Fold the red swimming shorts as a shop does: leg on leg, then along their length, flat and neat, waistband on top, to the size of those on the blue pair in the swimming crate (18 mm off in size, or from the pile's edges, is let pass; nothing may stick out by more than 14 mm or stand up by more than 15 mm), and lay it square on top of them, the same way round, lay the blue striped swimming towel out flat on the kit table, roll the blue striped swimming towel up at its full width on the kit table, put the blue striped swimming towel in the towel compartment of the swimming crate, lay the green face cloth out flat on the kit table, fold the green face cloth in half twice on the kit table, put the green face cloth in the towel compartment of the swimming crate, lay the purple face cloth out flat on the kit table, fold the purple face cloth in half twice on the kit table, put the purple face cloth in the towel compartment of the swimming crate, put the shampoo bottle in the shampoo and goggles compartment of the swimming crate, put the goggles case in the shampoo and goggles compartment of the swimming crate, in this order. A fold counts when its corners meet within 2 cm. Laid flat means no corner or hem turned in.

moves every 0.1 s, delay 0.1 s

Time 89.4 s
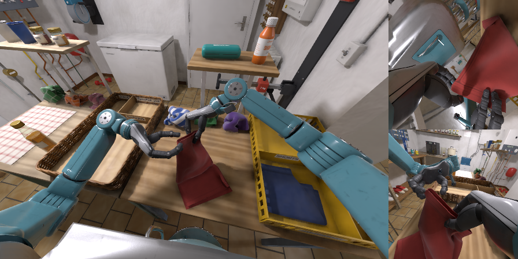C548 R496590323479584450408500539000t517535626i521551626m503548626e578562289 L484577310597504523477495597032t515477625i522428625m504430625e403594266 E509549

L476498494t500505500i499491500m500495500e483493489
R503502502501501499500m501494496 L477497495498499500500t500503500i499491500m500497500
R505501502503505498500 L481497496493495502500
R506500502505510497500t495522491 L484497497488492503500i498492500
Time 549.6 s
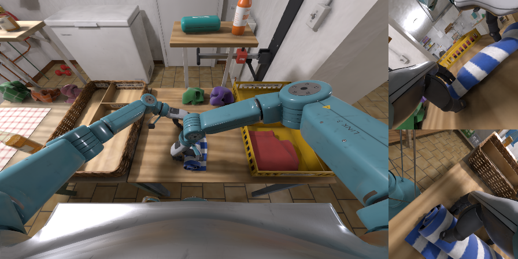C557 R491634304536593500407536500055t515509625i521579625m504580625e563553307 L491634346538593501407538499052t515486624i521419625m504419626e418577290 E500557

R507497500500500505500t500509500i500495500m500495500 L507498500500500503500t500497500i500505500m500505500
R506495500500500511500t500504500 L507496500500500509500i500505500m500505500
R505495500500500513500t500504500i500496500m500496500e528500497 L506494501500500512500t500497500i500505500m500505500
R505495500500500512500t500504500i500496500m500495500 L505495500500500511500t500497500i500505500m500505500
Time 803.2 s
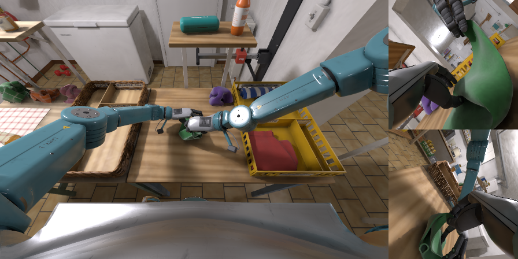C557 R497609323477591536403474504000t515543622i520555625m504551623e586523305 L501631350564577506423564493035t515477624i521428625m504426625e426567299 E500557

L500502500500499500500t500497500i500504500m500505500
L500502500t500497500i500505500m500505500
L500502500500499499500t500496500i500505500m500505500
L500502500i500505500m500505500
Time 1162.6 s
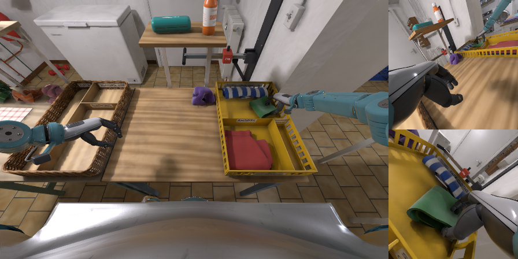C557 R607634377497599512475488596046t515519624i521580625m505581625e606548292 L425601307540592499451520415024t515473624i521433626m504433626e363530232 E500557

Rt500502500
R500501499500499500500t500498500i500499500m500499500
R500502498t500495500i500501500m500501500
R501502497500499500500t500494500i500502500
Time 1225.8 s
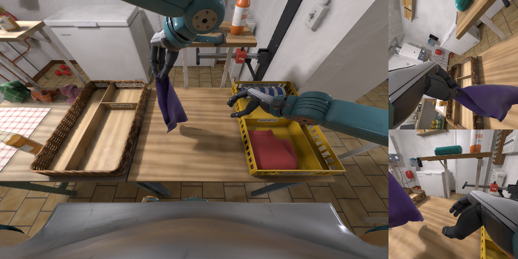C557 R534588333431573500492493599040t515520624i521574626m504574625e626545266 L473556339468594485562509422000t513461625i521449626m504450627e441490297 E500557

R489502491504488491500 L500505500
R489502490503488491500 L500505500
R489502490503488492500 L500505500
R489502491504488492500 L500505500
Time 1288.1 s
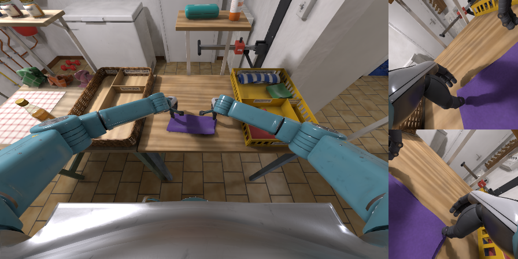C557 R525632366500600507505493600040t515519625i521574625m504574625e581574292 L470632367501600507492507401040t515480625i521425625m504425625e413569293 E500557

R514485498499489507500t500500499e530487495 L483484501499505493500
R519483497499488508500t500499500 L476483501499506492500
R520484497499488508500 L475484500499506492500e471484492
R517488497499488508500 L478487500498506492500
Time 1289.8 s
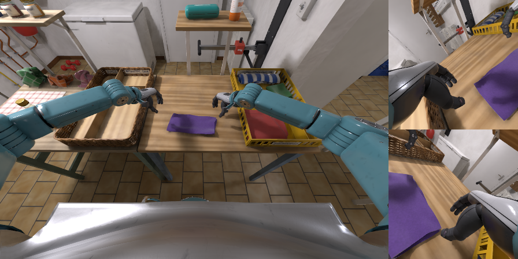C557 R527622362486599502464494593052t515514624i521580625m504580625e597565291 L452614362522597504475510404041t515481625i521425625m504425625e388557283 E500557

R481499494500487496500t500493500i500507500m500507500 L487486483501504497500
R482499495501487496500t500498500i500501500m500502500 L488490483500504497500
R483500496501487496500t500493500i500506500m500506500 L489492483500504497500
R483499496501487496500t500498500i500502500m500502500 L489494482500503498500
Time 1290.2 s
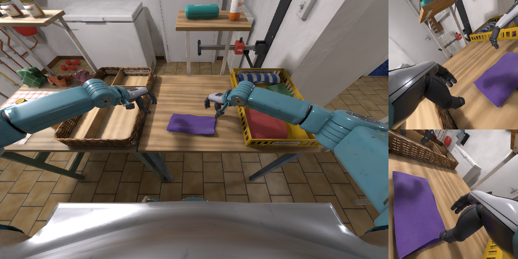C557 R520621360492600500446495584062t515508624i521586625m504586625e593563294 L447608355526596505470513405041t515481625i521425625m504425625e380553275 E500557

R484500495500487496500t500493500i500507500m500507500e489492510 L489495481500503498500
R484500495500487496500t500498500i500502500m500502500 L490495480500503498500
R485500496501486498500t500493500i500507500m500507500 L490496479500503499500
R485501496500486499500t500497500i500502500m500502500 L490496477500503499500
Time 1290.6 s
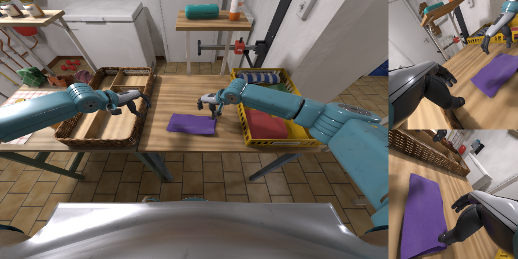C557 R513621358498600500431499572073t515503624i521591625m504591625e588561298 L443605346530595504467515407041t515481625i521425625m504425625e374549268 E500557

R485502495500486500500t500494500i500506500m500506500 L490496476500503498500
R484502495500486500500t500497500i500503500m500503500 L489496477500503498500
R484503496500486500500t500497500i500504500m500504500 L490496477
R485503496500486500500t500498500 L490497476499502499500
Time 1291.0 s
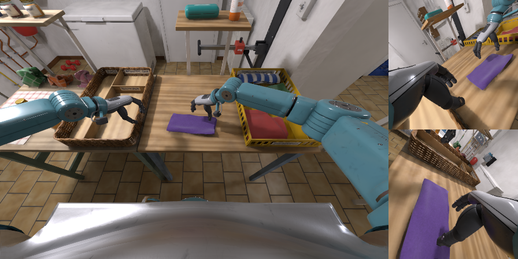C557 R506622356499600501417499556084t515497624i521597625m504596625e583560300 L439603337532595504463516409041t515481625i521425625m504425625e369545259 E500557

R486504496500486500500 L491497476499503499500
R487505496500485500500m500501500 L491497477500503498500
R489506496500485500500 L491497478500503498500
R491506496500486501500t500499500i500501500m500501500 L492498479500503498500
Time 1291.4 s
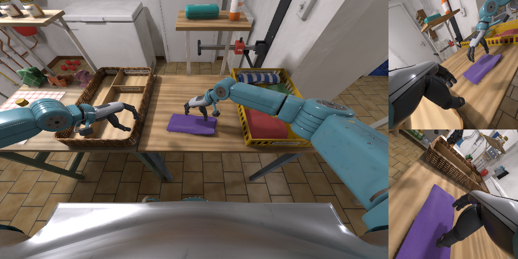C557 R500624354499600500407499537088t515495624i521599625m504598625e577562301 L435602326533594502460516410041t515481625i521425625m504425625e366540249 E500557

R494506498500486500500 L492498479500503499500
R496507499500487500500 L493498480500503499500
R497510499500491500500 L493498482500503498500
R499514500 L494499483499503498500
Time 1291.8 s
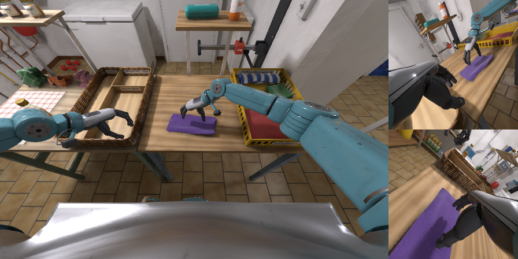C557 R497626353499600500402499517090t515494624i521600625m504599625e571564302 L431601318535594501457518412041t515481625i521425625m504425625e364535241 E500557

R500516500 L495499485499503499500
R500515500 L496499487500503499500
R500512500 L496499489500503498500
R501510500 L496499491500503498500
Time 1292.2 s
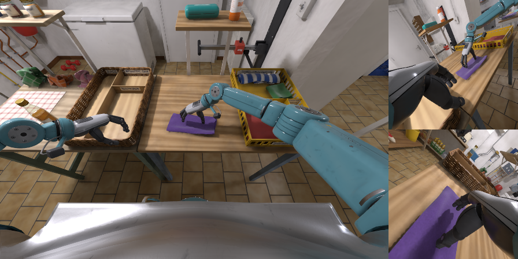C557 R497633353499600500401499514090t515494624i521600625m504599625e567567300 L429600310537593500453519414041t515481625i521425625m504425625e363531235 E500557

R500507501 L497500494500503499500
R500505501 L498500497500502499500
hold
hold
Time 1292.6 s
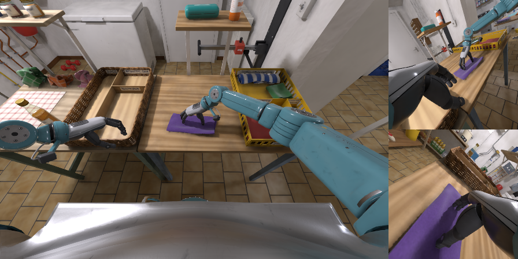C557 R497635353499600500401499514090t515494624i521600625m504599625e566568300 L428600308539592498451520415041t515481625i521425625m504425625e363530234 E500557

Rt500501500 L501500500500501500500
hold
Rm500501500 L500500500
hold
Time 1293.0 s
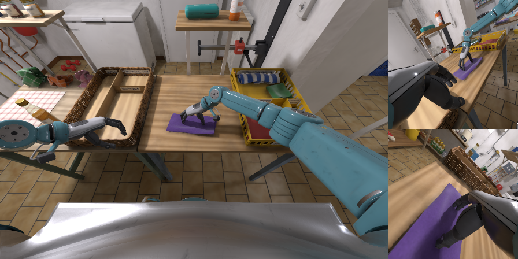C557 R497636353499600500401499514091t515494624i521600625m504599625e566568300 L428600308539592498450520416041t515481625i521425625m504425625e363531234 E500557

R501501499500501500500
R504501497500505500500i499499500
R508502494500509500500e521498498
R511502492500512500500
R512501492500512500500
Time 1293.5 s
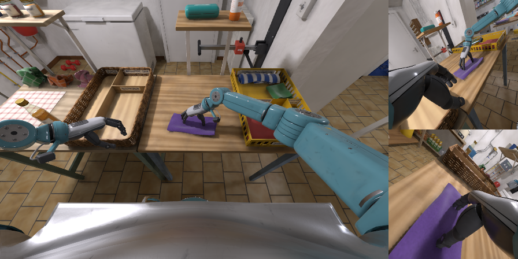C557 R498636352499600500402499521090t514495624i521599625m504600625e570568300 L428600308540592498450520416041t515481625i521425625m504425625e363530234 E500557

R511501492499512500500t501500500i501500500
R511501492499512500500
R511501492500512500500t502500500
R511501492500512500500t502499500m500499499
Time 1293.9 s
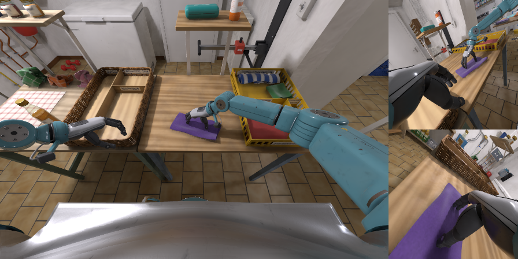C557 R503635349499600500407499538090t514495624i521599625m504600625e579567298 L428600308540592498450520416041t515481625i521425625m504425625e363530234 E500557

R511502492499512500500
R511501492499512500500m500498500
R511501492500512500500
R511502492500512500500
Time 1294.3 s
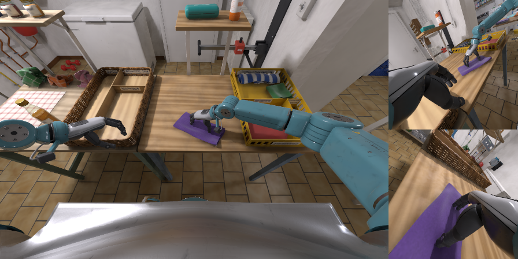C557 R507635346499600500415499553090t516495624i521599625m504600624e586567295 L428600308540592498450520416041t515481625i521425625m504425625e363530234 E500557

R510502492500512500500t500499500
R510501492500512500500
R511501492500512500500
R511501493500512500500t500499500
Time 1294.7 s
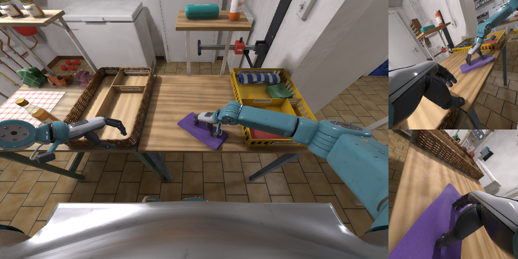C557 R511635342499600501426498567090t515495625i521599625m504599625e591570291 L428600308540592498450520416041t515481625i521425625m504425625e363530234 E500557

R511502492499512499500
R511502492499512499500m500500501
R511501492500512500500
R511501492500512500500
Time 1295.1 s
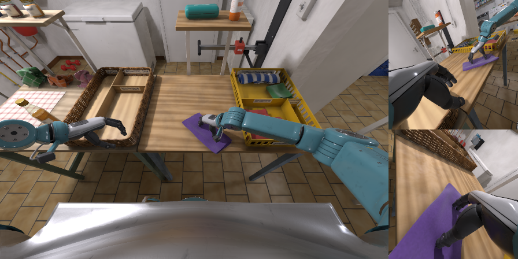C557 R516635339499600500438499579090t515494625i521599625m504599625e595573286 L428600308540592498450520416041t515481625i521425625m504425625e363530234 E500557

R512502492500512500500
R512502492500512500500e507504491
R512502492500512499500m500499500
R509502493500511499500
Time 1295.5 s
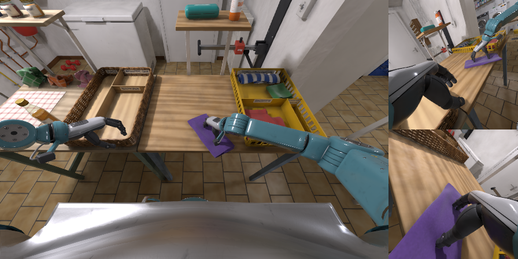C557 R520635336499600501453498588090t515494625i521599625m504600626e598576282 L428600308540592498450520416041t515481625i521425625m504425625e363530234 E500557

R506502496499508500500
R503501498t500499499
hold
R501502500500500499500
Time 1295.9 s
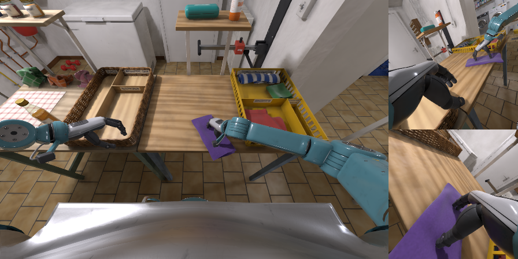C557 R523635334499600501463499593090t515494625i522599625m504599626e599577280 L428600308540592498450520416041t515481625i521425625m504425625e363530234 E500557

Rm499499499
R500501500
hold
Ri499500500
R501501499
R502501496t500500501m500500501
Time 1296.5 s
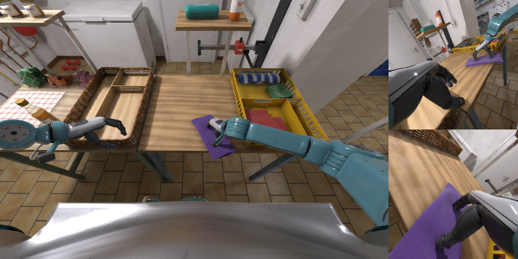C557 R523636334500600501463499593090t515494624i521599625m504599625e598577280 L428600308539592498450520416041t515481625i521425625m504425625e363530234 E500557

R502501495
R502501495
R501500497
R501497498
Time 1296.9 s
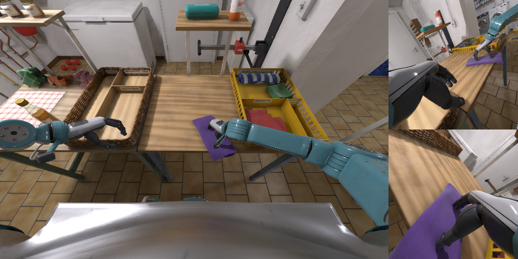C557 R524635333500600501463499593090t515495625i521599625m504600625e599577279 L428600308539592498450520416041t515481625i521425625m504425625e363530234 E500557

R500493499i500497501
R500489500t500505501i500495501m500498500
R501488498502500501500t500510502i500492501m500497500
R505489492507499503500t500511502i500493501m500496500
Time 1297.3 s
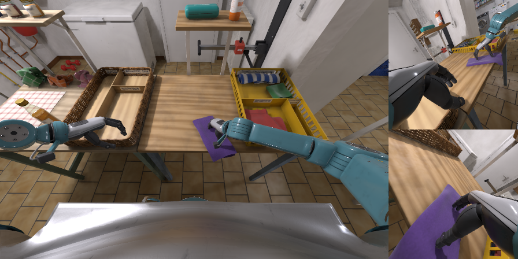C557 R524633332500600501463499593088t515495625i521597626m504599626e600576279 L428600308539592498450520416041t515481625i521425625m504425625e363530234 E500557

R510491483511499504500t500497499i501504500m501500500
R515491475513499505500t500495499i500504500m501500500
R517492471513499506500t500491498i500505499m500501500
R516495471512500506500t500496499i500503499
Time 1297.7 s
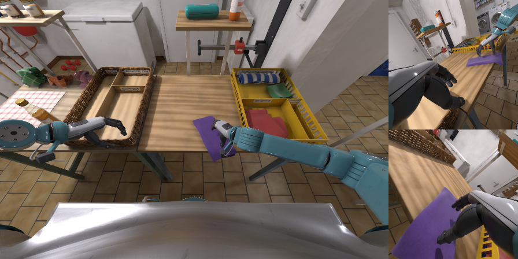C557 R527628326494599514462485591082t515499626i521596626m505597626e608576271 L428600308540592498450520416041t515481625i521425625m504425625e363530234 E500557

R514498473512500505500t500502500i500499500m500498500e520496466
R510500478512500504500t500509501i500495501m500497500
R508503482511500504500t500511502i500493501m500496500
R506505484510500504500t500496499i500502499m500502500
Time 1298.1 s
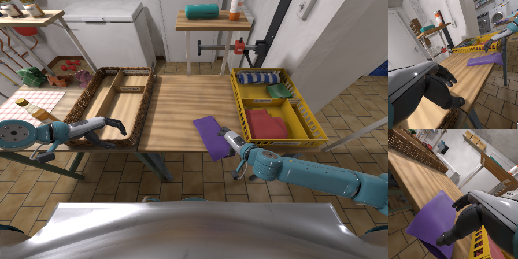C557 R533627316487594532464466587081t515499625i521595626m504595625e617575256 L428600308540592498450520416041t515481625i521425625m504425625e363531234 E500557

R505506486510500504500t500493499
R505507490510500504500t500493498
R504511493510500504500
R502517495508500504500
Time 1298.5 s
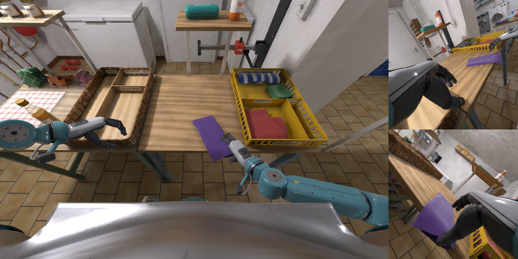C557 R535629311481587545466451581085t515497625i521597625m504597626e619576246 L428600308540592498450520416041t515481625i521425625m504425625e363531234 E500557

R500521497507500503500
R500522499507500503500
R499519503506500502500
R495511512
